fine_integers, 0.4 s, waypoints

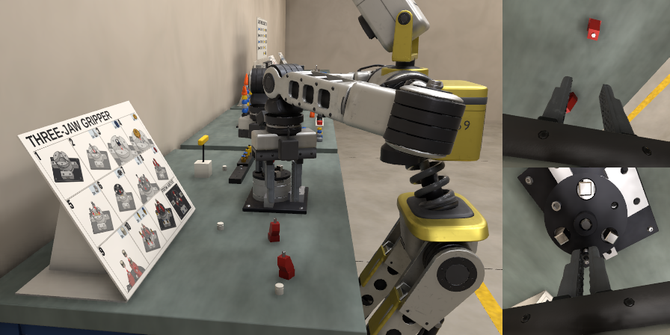R 365 19 958, 0 0 -100, -95 32 0, 9. L 296 300 980, 0 0 -100, -95 -30 0, 36. Base. Camera 242 1135 1257, 13 -96 -26, -99 -13 0
36496,1886,95755,-18264,25541,-56,877,29561,30023,97973,25320,-18551,25,3595,0,0,0

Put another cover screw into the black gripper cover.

36498,1883,95475,-18268,25544,-54,28,29560,30017,97976,25320,-18551,24,3595,1,0,0
